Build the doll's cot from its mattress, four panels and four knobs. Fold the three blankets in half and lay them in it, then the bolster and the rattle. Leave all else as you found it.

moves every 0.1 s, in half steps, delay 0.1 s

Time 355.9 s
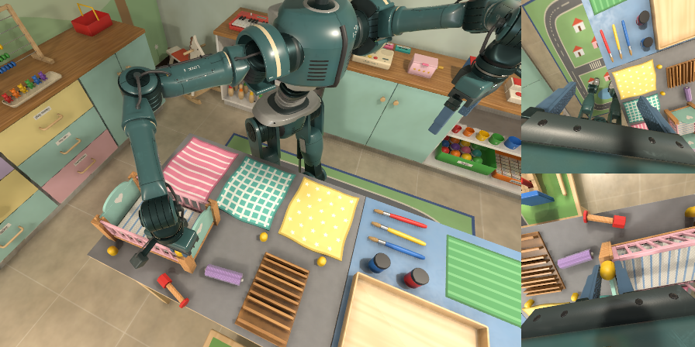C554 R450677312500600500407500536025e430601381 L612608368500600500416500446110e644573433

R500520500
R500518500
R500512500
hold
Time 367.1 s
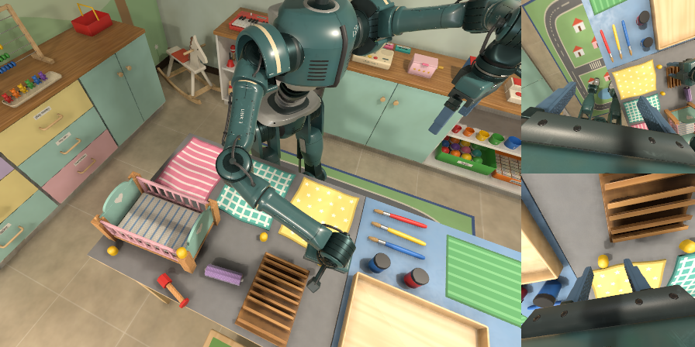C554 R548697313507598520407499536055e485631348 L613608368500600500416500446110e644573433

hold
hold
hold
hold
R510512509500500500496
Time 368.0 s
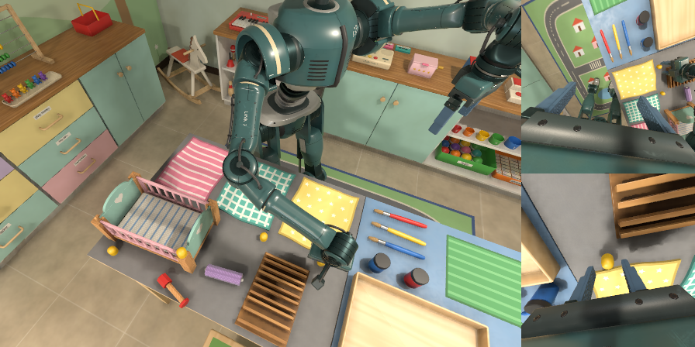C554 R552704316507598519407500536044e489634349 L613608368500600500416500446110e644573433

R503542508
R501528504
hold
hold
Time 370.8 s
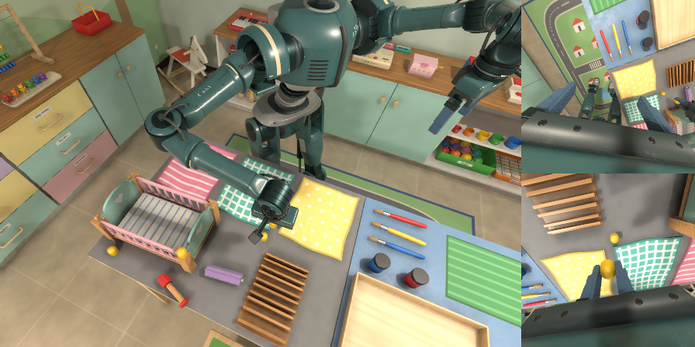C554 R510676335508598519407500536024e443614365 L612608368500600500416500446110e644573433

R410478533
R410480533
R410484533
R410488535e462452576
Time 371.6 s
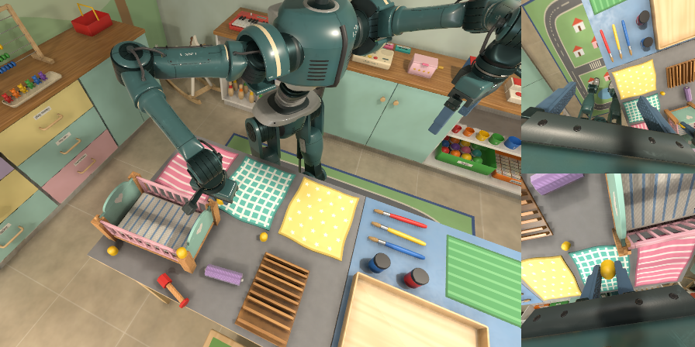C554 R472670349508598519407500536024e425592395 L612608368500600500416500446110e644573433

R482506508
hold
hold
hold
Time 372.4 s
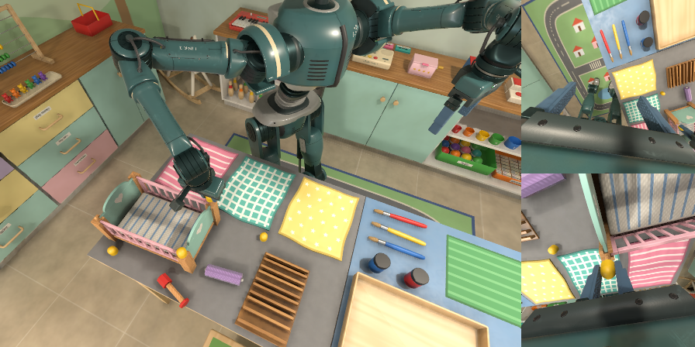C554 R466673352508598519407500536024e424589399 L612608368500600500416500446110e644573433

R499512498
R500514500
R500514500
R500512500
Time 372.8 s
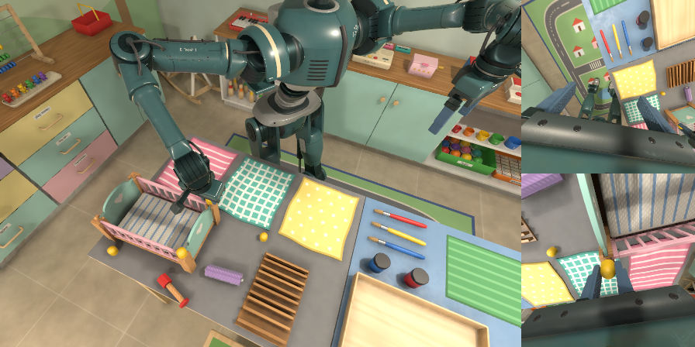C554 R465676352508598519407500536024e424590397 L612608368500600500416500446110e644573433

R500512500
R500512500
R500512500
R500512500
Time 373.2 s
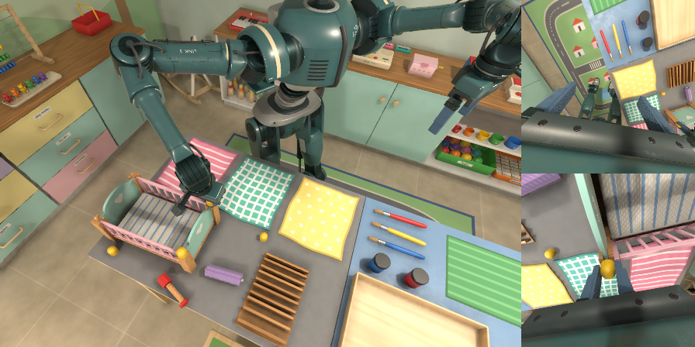C554 R466679352508598519407500536024e424590396 L612608368500600500416500446110e644573433

R500508500
hold
hold
R500504500500500500505
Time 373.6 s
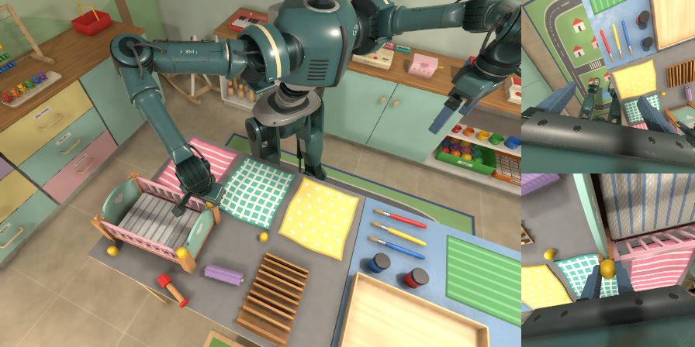C554 R466680352508598519407500536024e424590396 L613608368500600500416500446110e644573433

R500504500500500500515
R500502500
R500498500
R500496500
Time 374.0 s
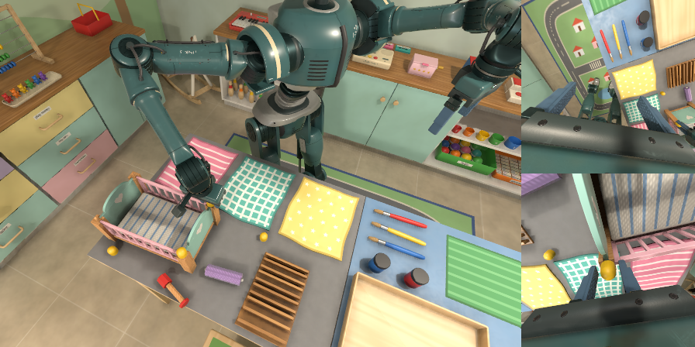C554 R465680352508598519407500536039e424590396 L612608368500600500416500446110e644573433

hold
hold
hold
R498464494500500500508
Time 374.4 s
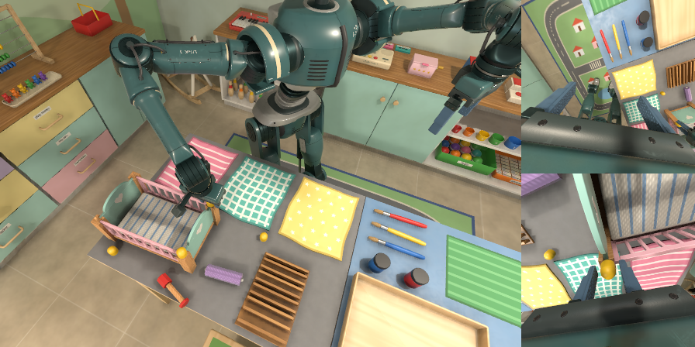C554 R465680352508598519407500536039e424590396 L612608368500600500416500446110e644573433

R502432489500500500513
R533448478
R566488469500500500503
R583508464
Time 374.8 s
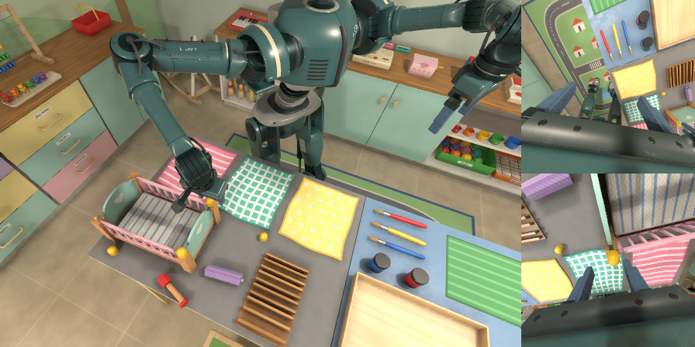C554 R470670349508598519407501536055e424590397 L612608368500600500416500446110e644573433

R585512463
R585516463
R580524462
R573538465500500500500
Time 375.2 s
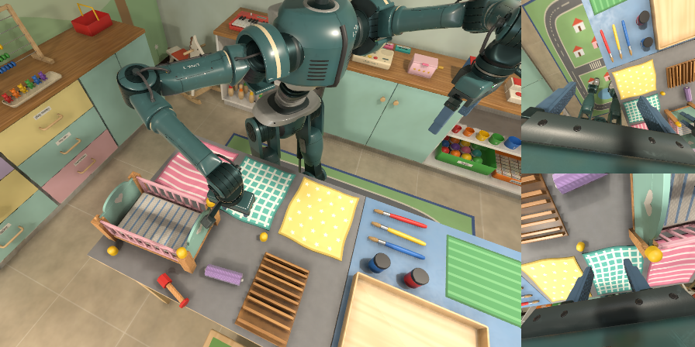C554 R487673341508598519407500536055e429600382 L612608368500600500416500446110e644573433

R566552469
R557564474
R547574478
R535582484
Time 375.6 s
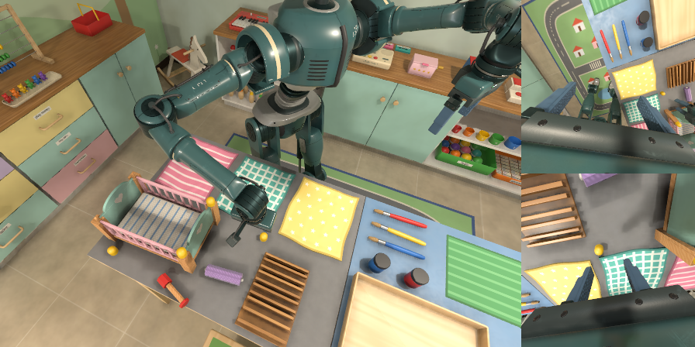C554 R501685334507598520407500536055e438611369 L612608368500600500416500446110e644573433

R522580490e531530475
R509550497e518514485
R504516499
hold
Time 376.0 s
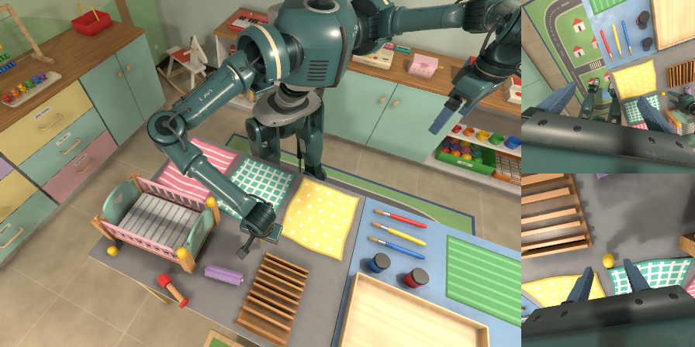C554 R505698332508598520407500536055e445618364 L613608368500600500416500446110e644573433

hold
R503514509500500500497
R509530520500500500493
R511538521
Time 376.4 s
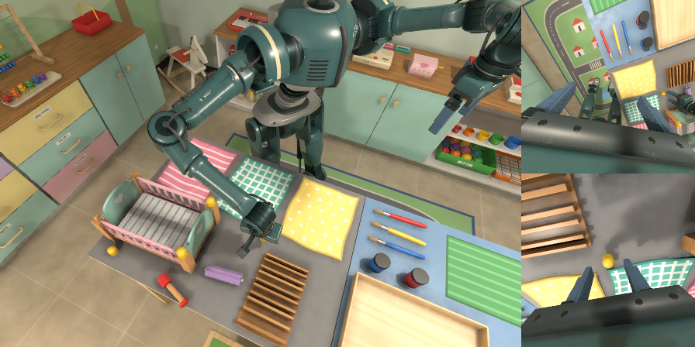C554 R506700334508598520407500536050e445619364 L612608368500600500416500446110e644573433

R508540516500500500497
R504544511
R502542506
R501526504
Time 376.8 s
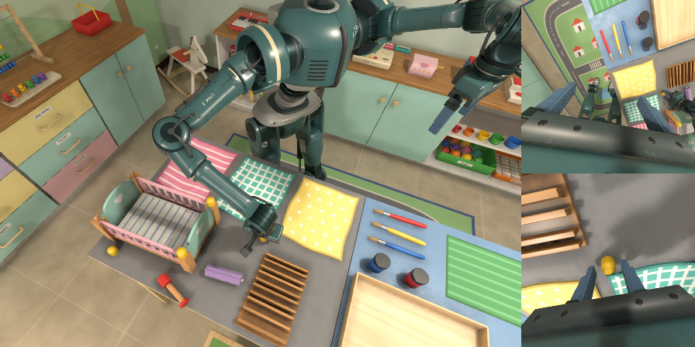C554 R507709337508598520407500536045e446622364 L612608368500600500416500446110e644573433

hold
R500500500
R500500500
R500500500500500500460
R500500500500500500460
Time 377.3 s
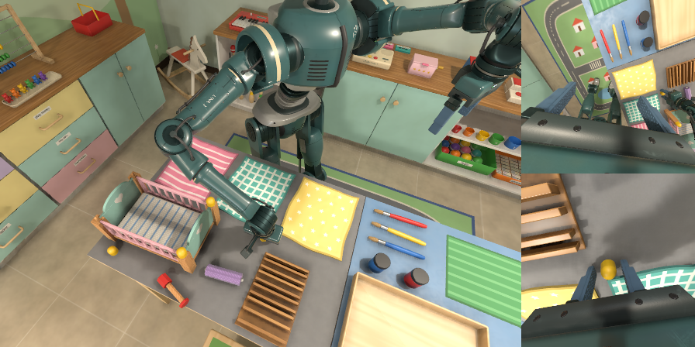C554 R507711337508598520407500536045e447623363 L612608368500600500416500446110e644573433

R500500500500500500460
R500500500500500500467
hold
hold
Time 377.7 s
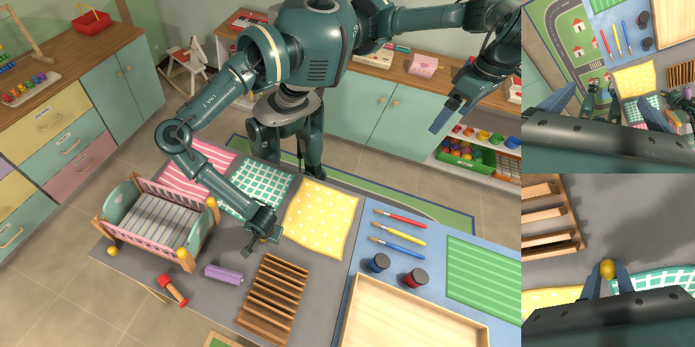C554 R507711337508598520407500536025e447623363 L612608368500600500416500446110e644573433

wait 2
R494458502
R489418504
R480402509
R470408517
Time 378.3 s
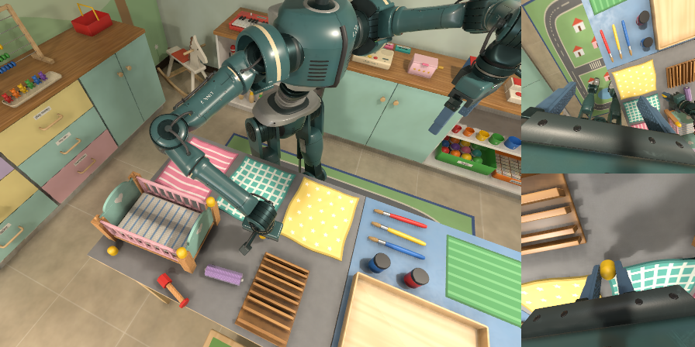C554 R506703337508598519407500536025e444619365 L612608368500600500416500446110e644573433

R456414519
R447420524
R438428528
R430436530
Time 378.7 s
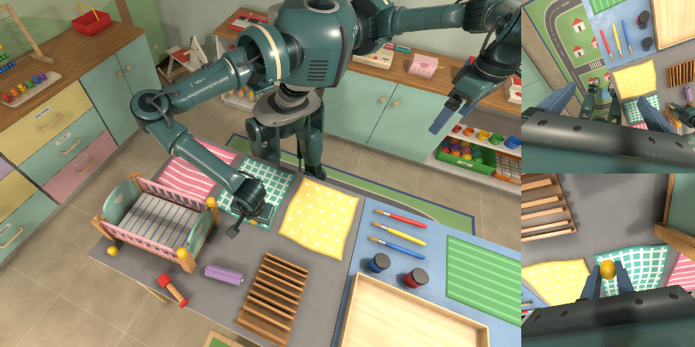C554 R497684342508598519407500536025e435608373 L612608368500600500416500446110e644573433

R424444532
R420450533
R416458533e472450579
R412468532
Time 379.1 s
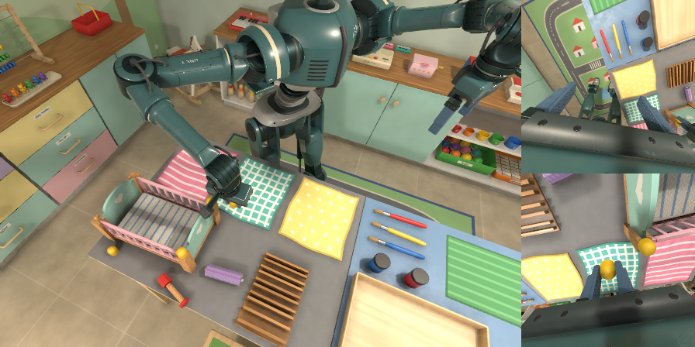C554 R479671349508598519407500536025e425592393 L612608368500600500416500446110e644573433

R407480531
R406490534
R406496534
R406500534e498478562
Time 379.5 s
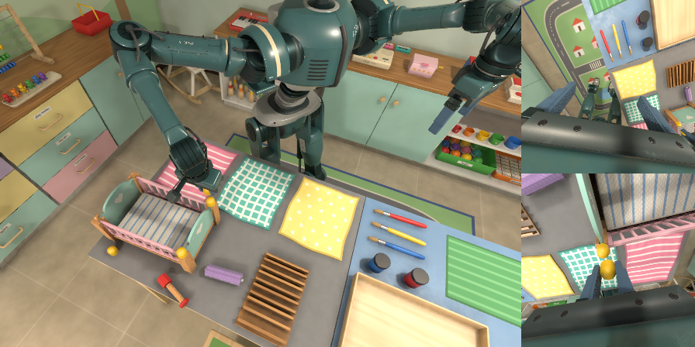C554 R462667355508598519407501536025e423585405 L612608368500600500416500446110e644573433

R404500535e500484557
R403500533e501488552
R403500533e502490544
R406502534e502494537
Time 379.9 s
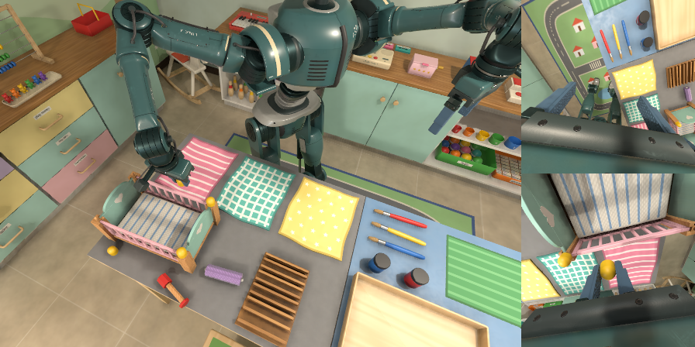C554 R442667362508598519407501536025e423581418 L612608368500600500416500446110e644573433

R406502534e503498533
R405504532503500501500e501502527
R405508532
R405512532
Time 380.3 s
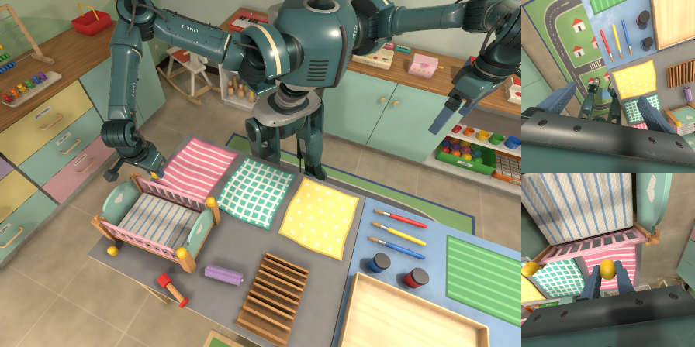C554 R419668370508598520407500536025e423581426 L613608368500600500416500446110e644573433

R408518533
R415522531
R447516518
hold
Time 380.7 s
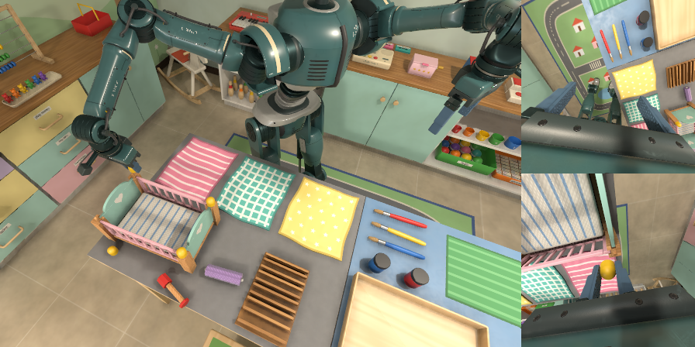C554 R402672376508598519407501536025e423583427 L612608368500600500416500446110e644573433

R500500500
hold
R500502500
R501512497e496514501
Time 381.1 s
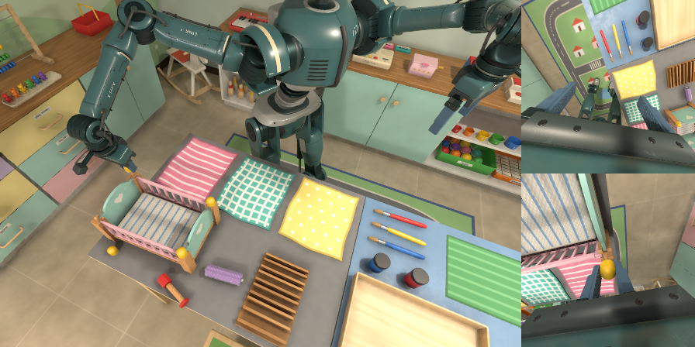C554 R400672377507598520407500536025e422584427 L613608368500600500416500446110e644573433

R503522497e495518497
R501518497e498508494
R500506500
hold
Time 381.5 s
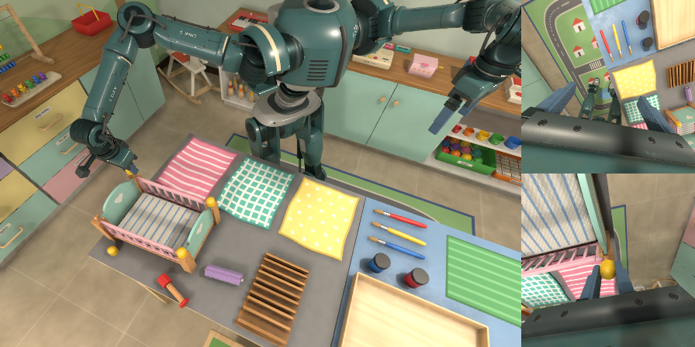C554 R400676376507598520407500536025e422586426 L612608368500600500416500446110e643573433

hold
R500508500
R500514500
R500516500
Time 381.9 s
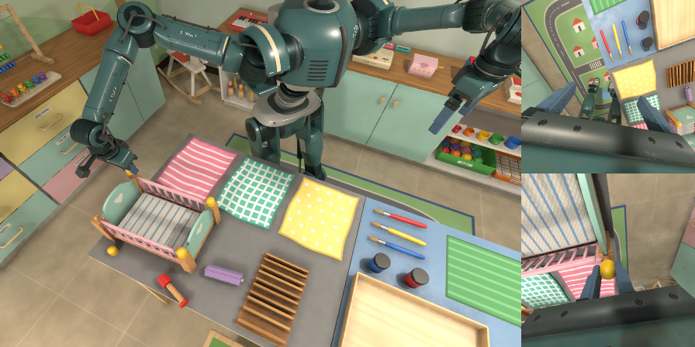C554 R400676376507598520407500536025e422586426 L612608368500600500416500446110e643573433

R500516500
R500516500
R500514500
R500508500
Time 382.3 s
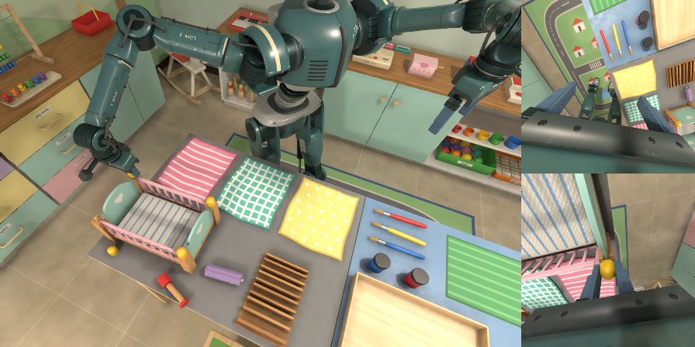C554 R400680376508598520407500536025e421587425 L612608368500600500416500446110e643573433

hold
R500500500
hold
R500502500
R500504500
R500508500
hold
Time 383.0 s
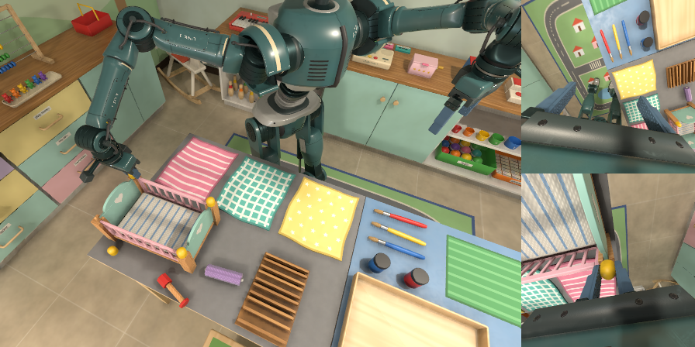C554 R400681376507598519407500536025e421588424 L613608368500600500416500446110e643573433

hold
hold
R500504500500498500515
R500502500
R500502500500500500500
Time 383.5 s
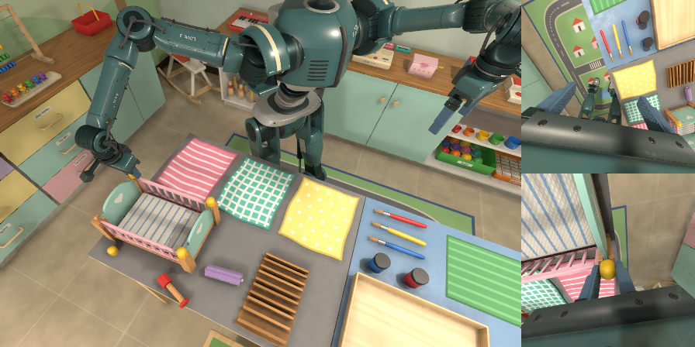C554 R400681376507598519407500535037e421588425 L612608368500600500416500446110e644574433

hold
R500498500
hold
hold
hold
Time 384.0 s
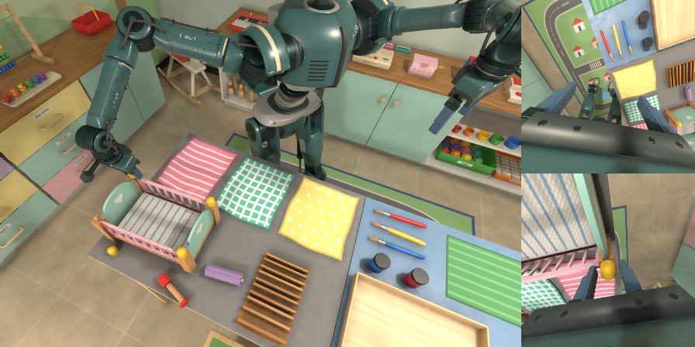C554 R400681376507598519407500536040e421588425 L612608368500600500416500446110e643573433

R499478498
R499456498
R500446500e505482515
R499450498e505486515
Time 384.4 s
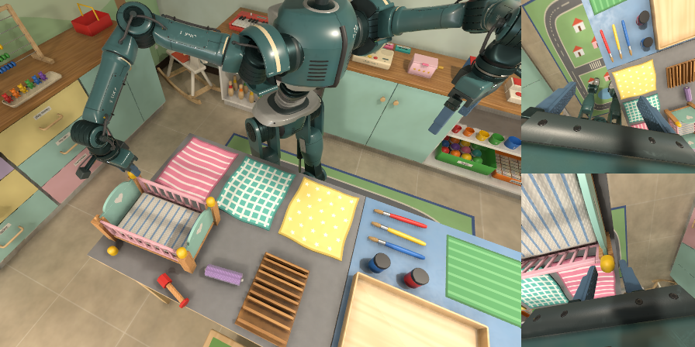C554 R400675376507598519407500536040e422586426 L612608368500600500416500446110e643573433

R499468498
hold
hold
hold
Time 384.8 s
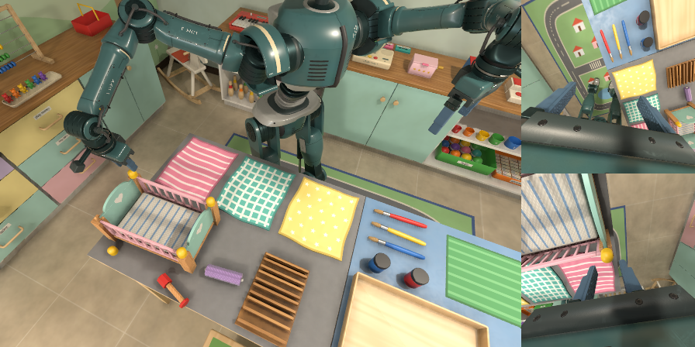C554 R400669376507598519407500536040e423583428 L612608368500600500416500446110e643573433

hold
R504468475500500500505
R510436450
R515428434
R518436428
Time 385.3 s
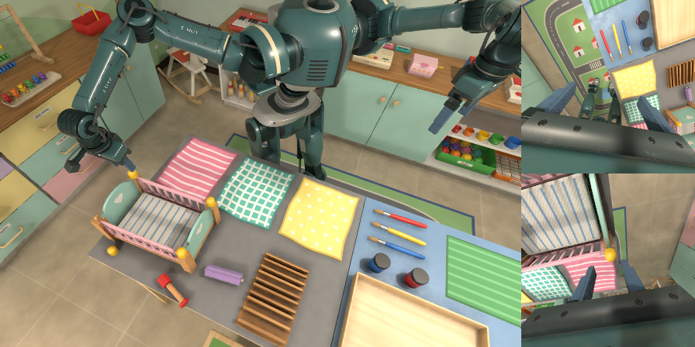C554 R401663371507598519407500536045e423582425 L612608368500600500416500446110e643573433

R518446422500502500500
R518454416500502500503e500510437
R519462411500502500500e502516430
R519466411e505520427
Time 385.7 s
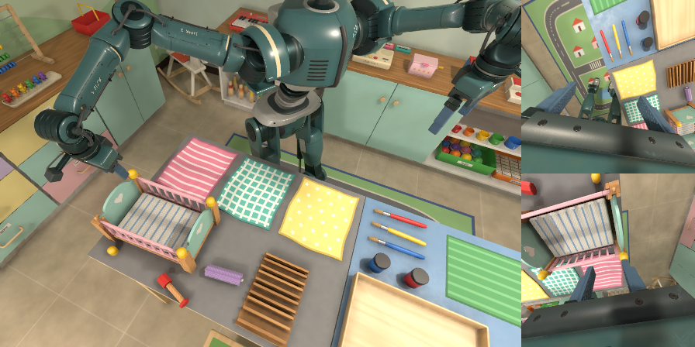C554 R405651355507598519407500536048e423581414 L612608368500600500416500446110e643573433

R520472409500502500500
R521476406500504500500
R520484404
R519492411500502500505
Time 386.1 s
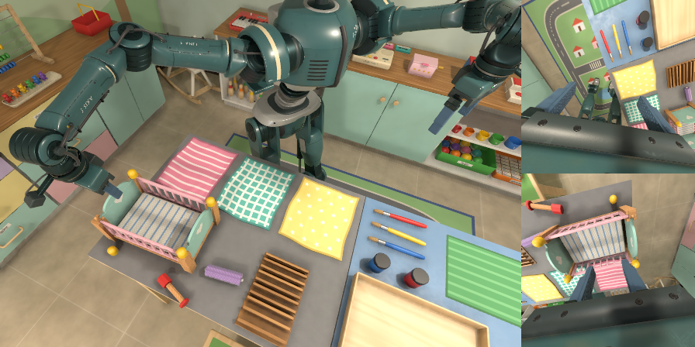C554 R409644335508598519407500538048e425586396 L612608368500600500416500446110e644573433

R511500446500502500500
R504502482
R499498498498500501497
hold
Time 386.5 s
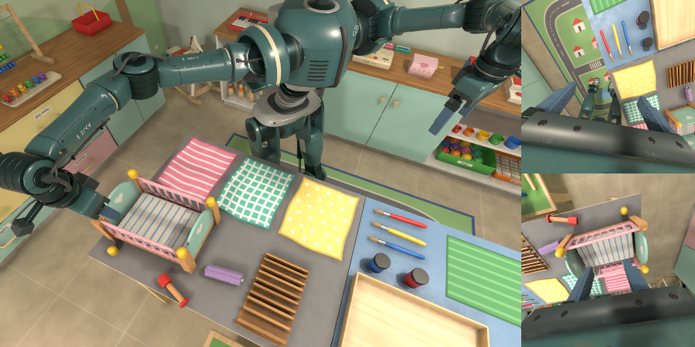C554 R411643323508598520408500539053e429593384 L612608368500600500416500446110e644573433

hold
hold
hold
hold
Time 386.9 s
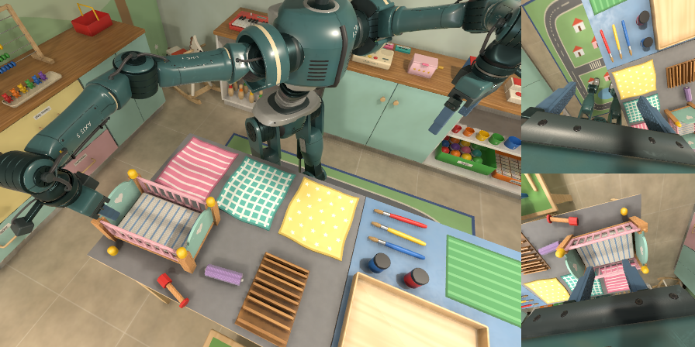C554 R411643323508598519408500539050e429593384 L612608368500600500416500446110e644573433

B496498501
B487491503
B474483506
B463476508
B458472509
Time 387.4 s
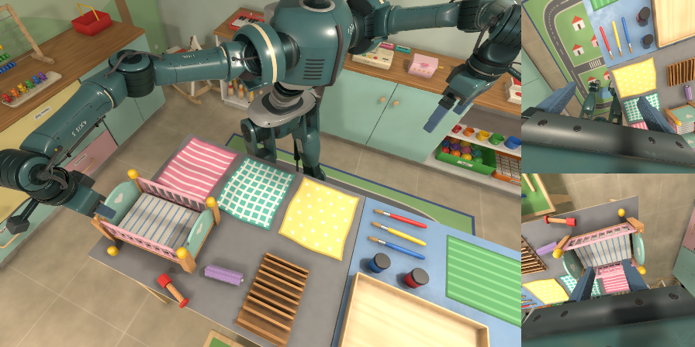C554 R408642324508598519408500538050e424593386 L608608371500600500416500445110e638573436

B460473508
B468479507
B481488504
hold
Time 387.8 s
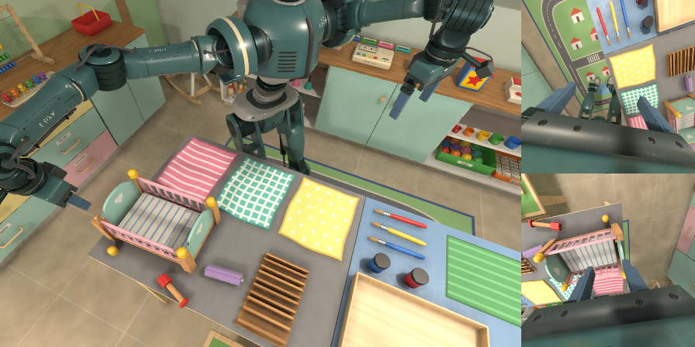C554 R391643329508598519407501536050e408593391 L591607381501600500418500443110e620573447

hold
hold
hold
hold
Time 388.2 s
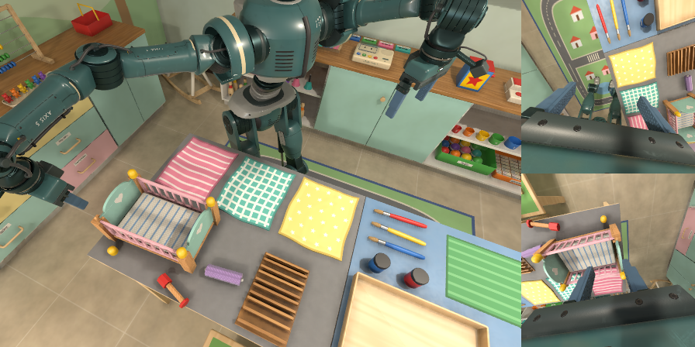C554 R391643329508598519407500536050e406593391 L591608381500600500418500443110e619573447

hold
hold
hold
hold
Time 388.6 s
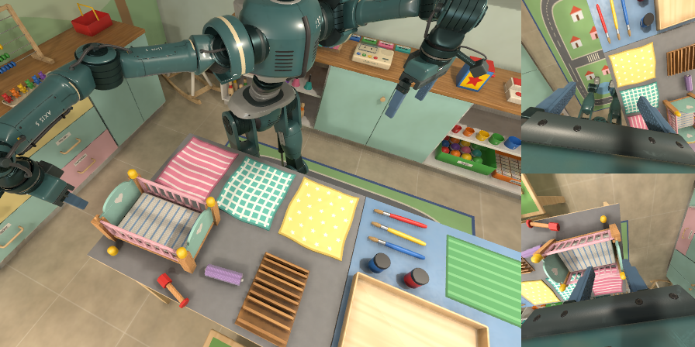C554 R391643329508598519407500536050e406593391 L590608381500600500418500443110e619573447

R500504500 L500504500
R500514500e500514500 L500514500e500514500
R500530500e500532500 L500532500e500532500
R500546500e500544500 L500546500e500544500
